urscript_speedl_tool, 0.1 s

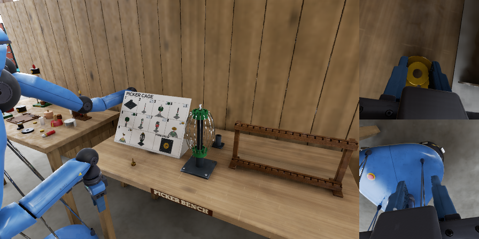R -341 622 593, 0 100 0, 69 0 -72, 38. L -197 515 1187, 56 79 -25, -40 0 -92, 35. Base. Camera 1309, -1 40 92, 100 3 0

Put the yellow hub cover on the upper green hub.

speedl(in_tool([0.000, 0.000, 0.000, 0.00, 0.00, 0.00]), a=5) # right
rq_move(153) # right
speedl(in_tool([0.020, -0.001, -0.065, 0.00, 0.00, 0.00]), a=5) # left
rq_move(255) # left
set_base([0.000, 0.000, 0.00])
